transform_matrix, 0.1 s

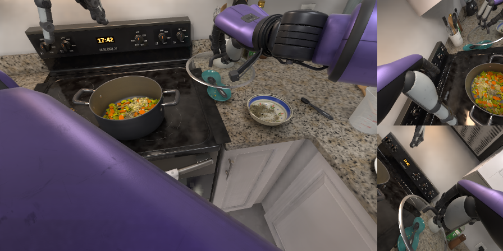R 735 328 220, 46 35 -81, 34 78 53, 7, tips 27 64 217, 42 97 219, 12 98 219, -17 75 98, -39 73 89. L 463 750 312, 0 0 -100, -100 0 0, 168, tips 26 19 216, 37 -182 218, 7 -183 219, -22 -184 213, -49 -181 180. Camera 121 46 548, 55 40 -73, 57 -82 -1
right matrix: -0.820 0.341 0.460 0.735 0.522 0.776 0.355 0.328 -0.236 0.530 -0.814 0.220; gripper: 0.007; thumb: 0.027 0.064 0.217; index: 0.042 0.097 0.219; middle: 0.012 0.098 0.219; ring: -0.017 0.075 0.098; little: -0.039 0.073 0.089
left matrix: 0.002 -1.000 -0.003 0.463 -1.000 -0.002 0.003 0.750 -0.003 0.003 -1.000 0.312; gripper: 0.168; thumb: 0.026 0.019 0.216; index: 0.037 -0.182 0.218; middle: 0.007 -0.183 0.219; ring: -0.022 -0.184 0.213; little: -0.049 -0.181 0.180

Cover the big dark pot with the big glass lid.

right matrix: -0.851 0.293 0.436 0.693 0.470 0.795 0.382 0.361 -0.235 0.530 -0.815 0.221; gripper: 0.000; thumb: 0.030 0.094 0.206; index: 0.039 0.084 0.214; middle: 0.010 0.084 0.212; ring: -0.018 0.076 0.097; little: -0.038 0.072 0.090
left matrix: 0.002 -1.000 -0.003 0.462 -1.000 -0.002 0.003 0.750 -0.003 0.003 -1.000 0.312; thumb: 0.026 0.018 0.216
